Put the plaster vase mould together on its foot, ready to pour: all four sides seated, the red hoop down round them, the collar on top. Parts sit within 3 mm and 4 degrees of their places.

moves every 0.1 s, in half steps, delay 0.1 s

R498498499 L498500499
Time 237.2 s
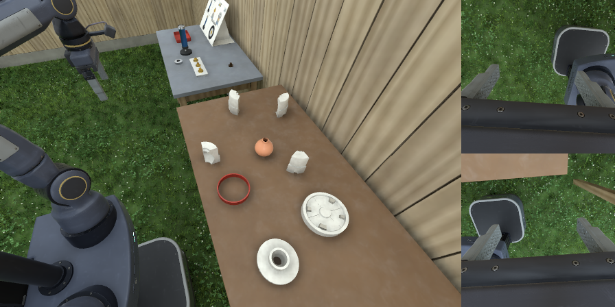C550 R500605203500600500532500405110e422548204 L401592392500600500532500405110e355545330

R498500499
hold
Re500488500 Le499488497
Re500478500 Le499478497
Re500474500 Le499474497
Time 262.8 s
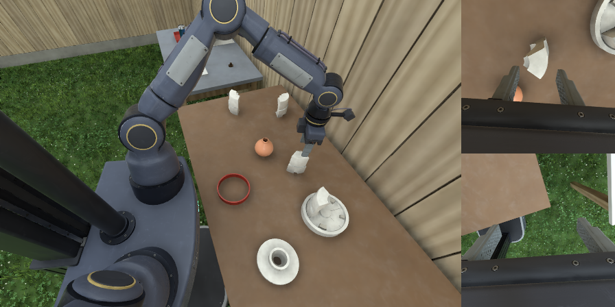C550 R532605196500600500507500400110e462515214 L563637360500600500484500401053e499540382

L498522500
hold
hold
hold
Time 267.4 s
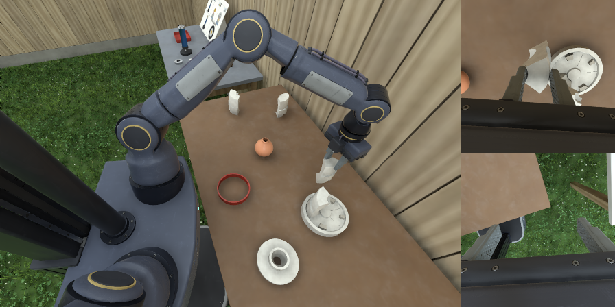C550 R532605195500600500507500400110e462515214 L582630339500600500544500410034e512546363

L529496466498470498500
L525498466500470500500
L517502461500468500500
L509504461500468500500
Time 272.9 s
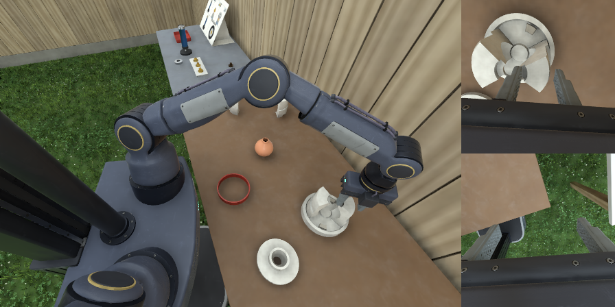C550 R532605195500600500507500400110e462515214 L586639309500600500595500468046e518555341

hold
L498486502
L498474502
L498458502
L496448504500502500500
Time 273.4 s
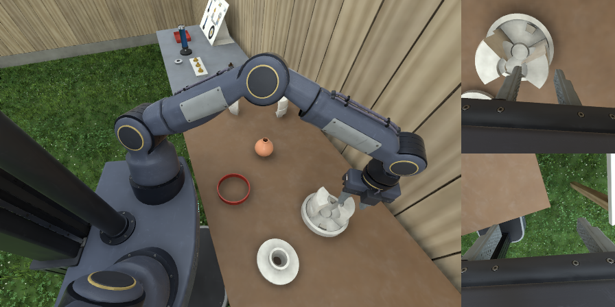C550 R532605195500600500507500400110e462515214 L586635309500600500595500468046e517553341

L495452516500512500500
L491464529500522500500
L488480543500530500500
L488492549500536500500
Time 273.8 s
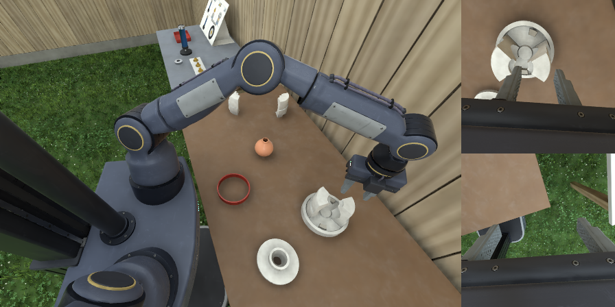C550 R532605195500600500507500400110e462515214 L585627315500600500589500455046e515548345

L485498553500538500500
L485498555500538500500
L483498555500538500500
L483498553500538500503
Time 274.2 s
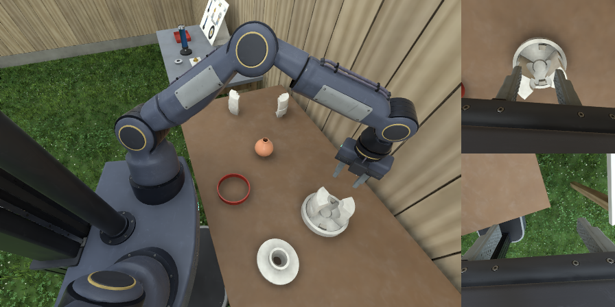C550 R532605195500600500507500400110e462515214 L582627326500600500572500431046e512545354

L487498553500538500500
L487498553500538500500
L487498553500538500500
L485500555500538500500
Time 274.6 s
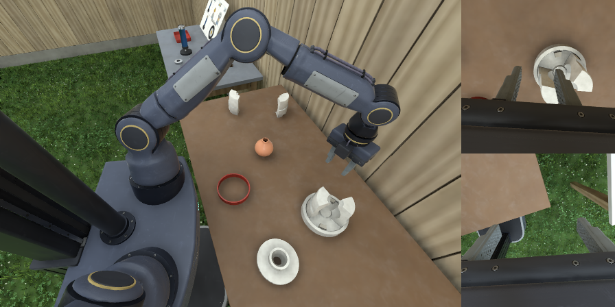C550 R532605195500600500507500400110e462515214 L579626337501600500550500413049e509543363

L485500553500538500500e488500543
L483498555500538500500
L483498553500536502500
L485498553500538500500
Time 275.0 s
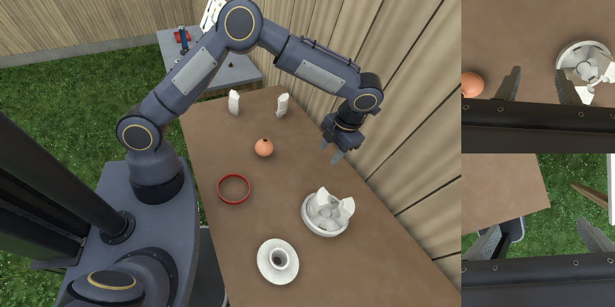C550 R532605195500600500507500400110e462515214 L576627349500600500523500403049e506542372

L486500551500538500500
L485500553500538500500
L485498553500538500500
L483498553500538500503
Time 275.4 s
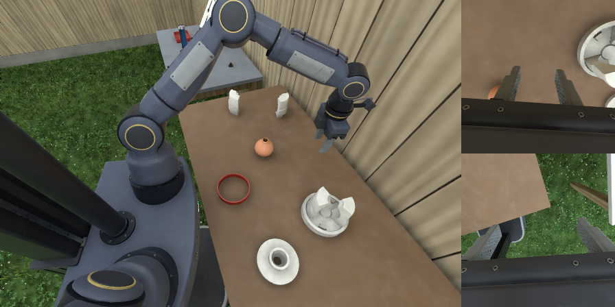C550 R532605195500600500507500400110e462515214 L574627360500600500494500400049e502541379

L483498553500538500500
L485498553500536500500
L485498555502538500500
L487498553502538500500
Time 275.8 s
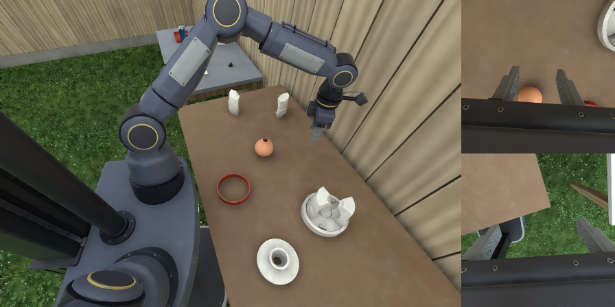C550 R532605196500600500507500400110e462515214 L571627371500600500467500406052e498541385

L489498553500538500500
L492498551500538500500
L493500554500538500500
L496502552500538500500
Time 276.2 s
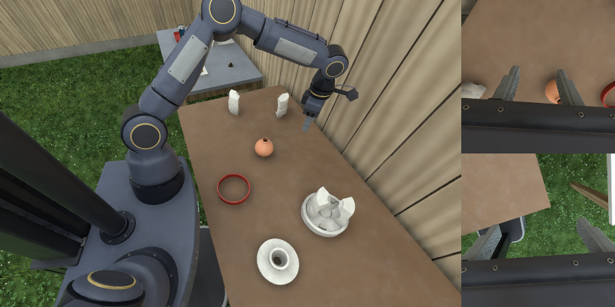C550 R532605196500600500507500400110e462515214 L569626383500600500441500419052e495543390

L494504552500538500500
L494502552500538500500e492518527
L494500552500538500500e492520527
L493500554500538500500
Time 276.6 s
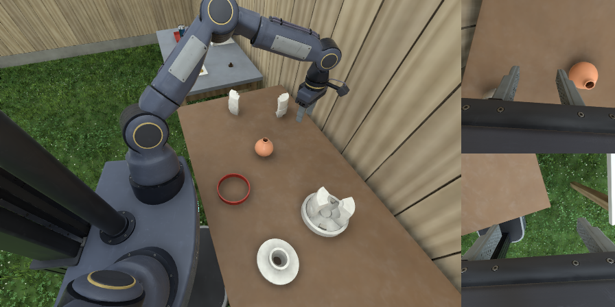C550 R532605196500600500507500400110e462515214 L569627394500600500420500440052e493546396

L494500552500538500500
L494502552500538498500
L494502552500538498500
L493502554502538500500
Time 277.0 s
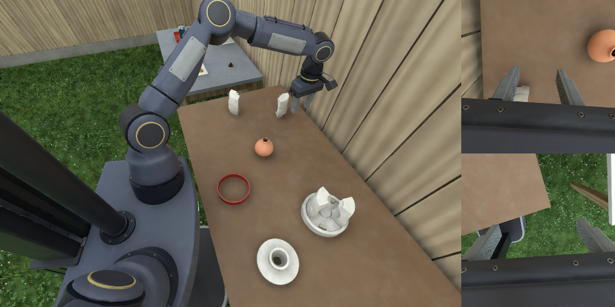C550 R532605196500600500507500400110e462515214 L568628406500600500406500465052e492550401

L492502551502538500500
L494502552500538500500
L494502552500536500500
L494502550500538500500
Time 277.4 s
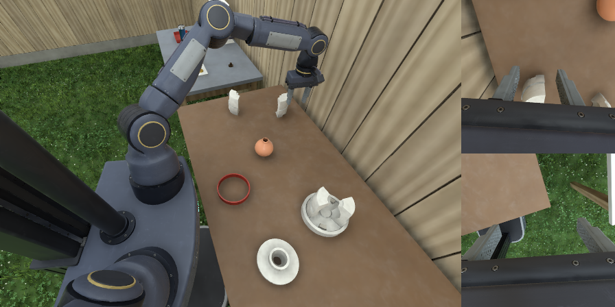C550 R532605196500600500507500400110e462515214 L566629417500600500400500493052e491554404

L494502552500538498500
L493500554500538498500
L493500554500538500500
L494504550500538500500
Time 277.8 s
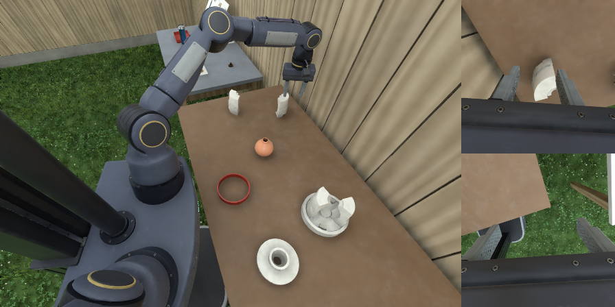C550 R531605196500600500507500400110e462515214 L566629429500600499402500521052e491558407

L494504552502538500500
L493504554502538500500
L494506550500538500500
L494514544500534500500
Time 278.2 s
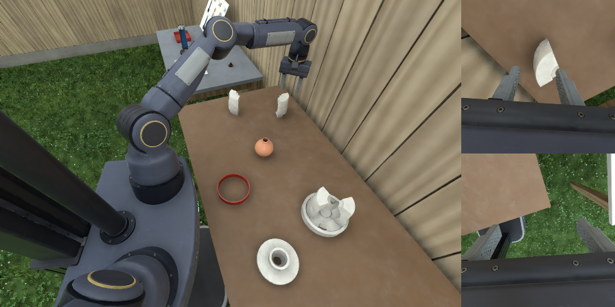C550 R532605196500600500507500400110e462515214 L565630440500600500412500548052e493565408

L496526528500520498500
L497536512
L496530502
L496522498
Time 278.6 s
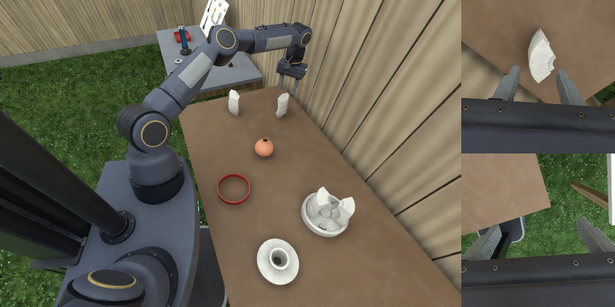C550 R532605196500600500507500400110e462515214 L564637444500600499417500556052e494570410

hold
L498502498
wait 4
L498498496
hold
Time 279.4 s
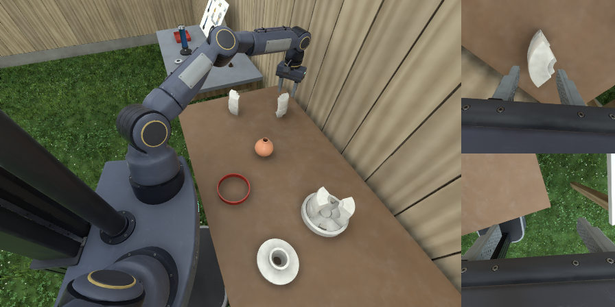C550 R532605196500600500507500400110e462515214 L564639444500600500417500555052e494570410

hold
hold
L496502498500502500497
L496506496
L496514496
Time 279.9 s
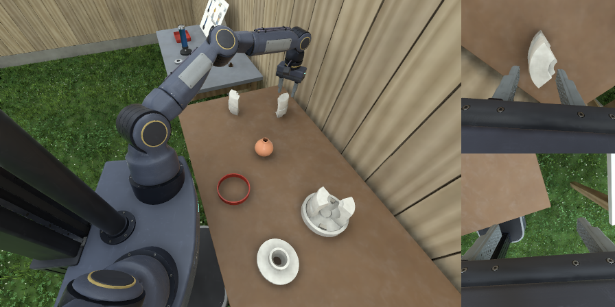C550 R532605196500600500507500400110e462515214 L564639443500600500417500556052e493570410

L494520496500502500500
L494522497500502500494
L496518500
L498514500
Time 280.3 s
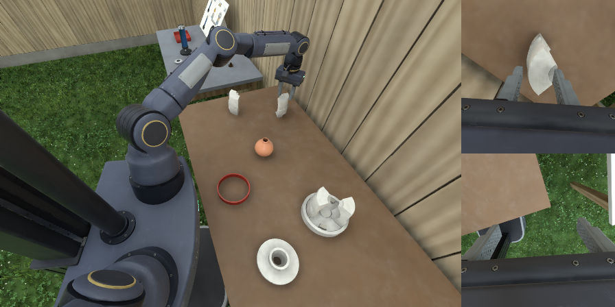C550 R532605196500600500507500400110e462515214 L563644443500600500418500557044e493571411

L498508500
hold
hold
hold
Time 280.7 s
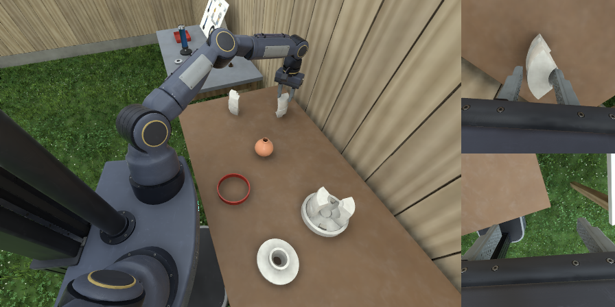C550 R532605196500600500507500400110e462515214 L563645443500600500418500557043e493572411

L496498498500500500497
L496498498500498500493
hold
L498498498500500500493
hold
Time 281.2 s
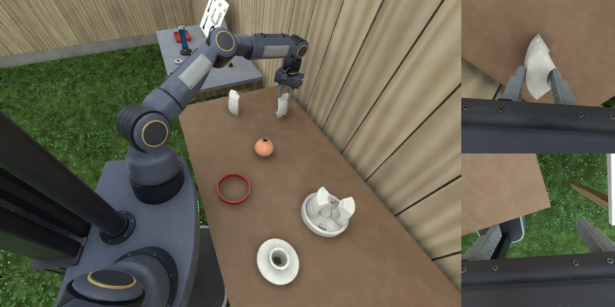C550 R532605196500600500507500400110e462515214 L563645443500600500417500556034e493571411

hold
hold
L498494498500500500493e498506502
L496486498500500500504
L496472498
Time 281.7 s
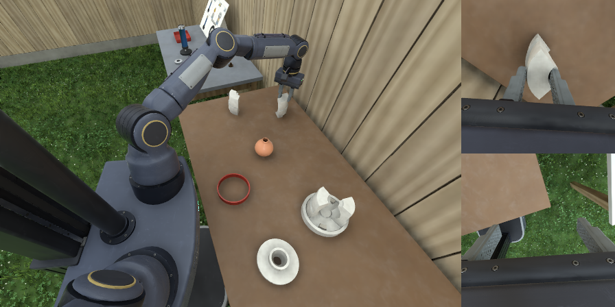C550 R532605196500600500507500400110e462515214 L563645442500600499417500556034e493572411

L496460496
L497452492
L497450488
L502456476500490500500
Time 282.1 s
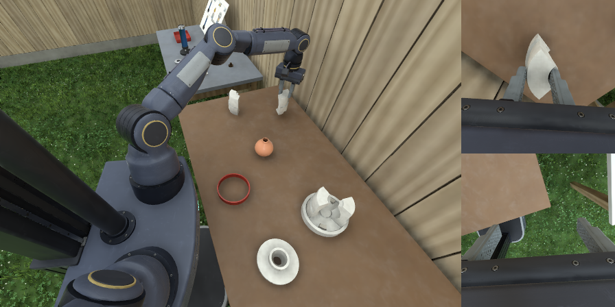C550 R532605196500600500507500400110e462515214 L563637442500600500417500556034e491566410

L505468460500480500500
L513480447500474500500
L515492439500472500500
L513498439500470500500
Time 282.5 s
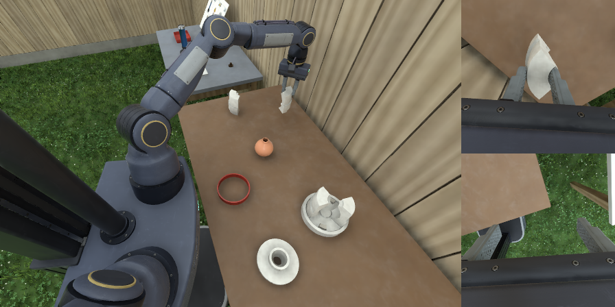C550 R531605196500600500507500400110e462515214 L565632433500600500410500543034e491561408

L513498439500470500500
L513496439500470500500
L515496439500470500500
L517498441500470500500
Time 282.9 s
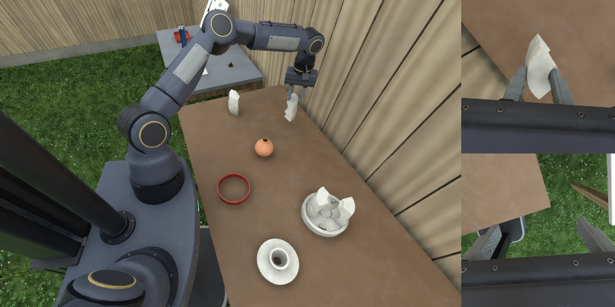C550 R532605196500600500507500400110e462515214 L568632419500600500402500522034e493557404

L517498441500472500500e513498485
L515500439500470500500e515496483
L515498439500470500500e516494479
L515496437500470498500
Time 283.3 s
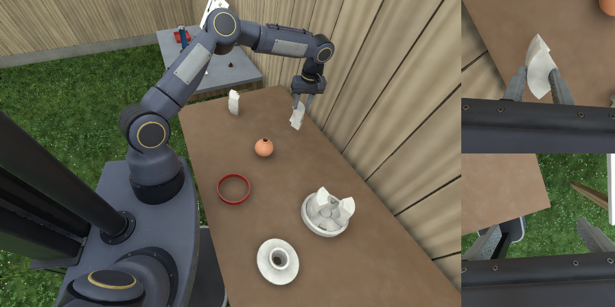C550 R532605196500600500507500400110e462515214 L572632407500600500400500499034e497556400

L513496439500470500500
L513494437500470500500
L515496437500470500500
L515498437500470500500
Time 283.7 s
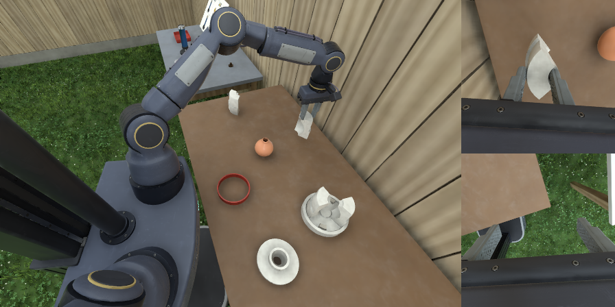C550 R532605196500600500507500400110e462515214 L576632393500600500403500477034e500554395

L515498437500470500500
L515498437500470500500
L515500437500470500500
L515500439500470498500
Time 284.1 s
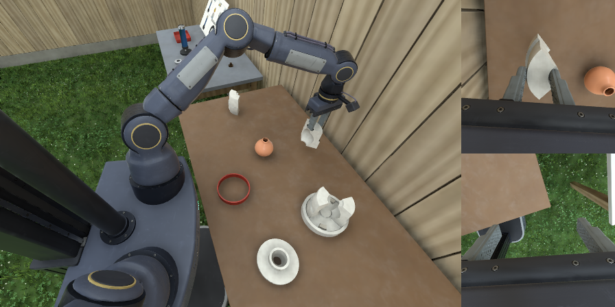C550 R532605196500600500507500400110e462515214 L580632380500600500410500455034e505553388

L515496441500470498500
L513494439498470500500
L513494437500470500500
L513496441500470500500
